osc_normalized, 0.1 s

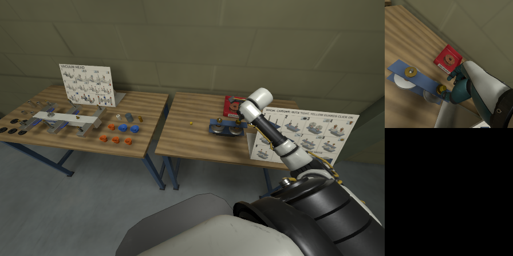R 450 -476 171, 0 0 -100, 87 -50 1, 19, tips 15 23 125, 15 70 125, 6 44 74, -10 40 66, -21 39 60. Base. Head -22 50. Camera 61 -35 692, 60 -24 -77, -37 -93 0

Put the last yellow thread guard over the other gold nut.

[0.058, 0.060, 0.010, 0.000, 0.000, 0.000, 0.61, 0.000, 0.000, 0.000, 0.000, 0.000, 0.000, 0.000, 0.000, 0.000, 0.000, 0.000, 0.000, 0.000, 0.000, 0.000, 0.000, 0.000, 0.000, 0.000, 0.000]
